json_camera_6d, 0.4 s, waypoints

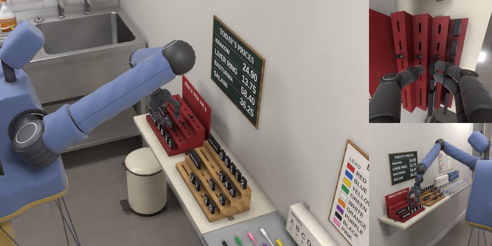R -63 -21 2340, 37 65 66, -85 52 -3, 24, tips 0 -27 178, 15 20 177, -15 18 176. Base. Camera 1449, 1 -82 -58
{"arm": {"position": [-0.063, -0.021, 2.340], "rotation": [0.367, 0.550, -0.750, -0.852, 0.523, -0.033], "gripper": 0.024, "thumb": [0.000, -0.027, 0.178], "index": [0.015, 0.020, 0.177], "middle": [-0.015, 0.018, 0.176]}, "base": [0.000, 0.000, 0.000]}

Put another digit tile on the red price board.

{"arm": {"position": [-0.037, -0.031, 2.265], "rotation": [0.367, 0.550, -0.750, -0.852, 0.522, -0.034], "gripper": 0.022, "thumb": [0.000, -0.023, 0.176], "index": [0.015, 0.022, 0.178], "middle": [-0.015, 0.021, 0.177]}, "base": [0.000, 0.000, 0.000]}
